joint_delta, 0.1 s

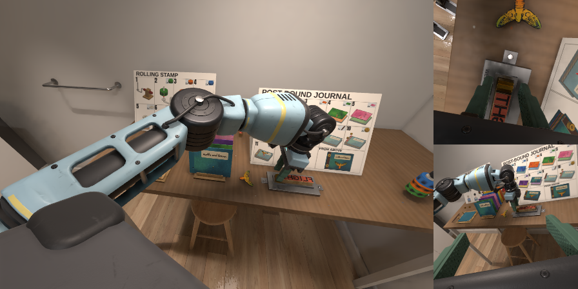R joints 31 49 63 143 -60 87 13, 296 -319 319, 62 73 -28, 71 -68 -21, 110. L joints 123 -2 -110 51 -75 88 162, 595 28 48, -7 16 -98, 93 36 0, 37. Torso joints 406. Base. Head 30 40. Camera 188 43 463, 67 38 -64, 50 -87 0

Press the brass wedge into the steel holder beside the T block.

R500499500499500501499500 L535465521437520554472500 B500500500 E500500
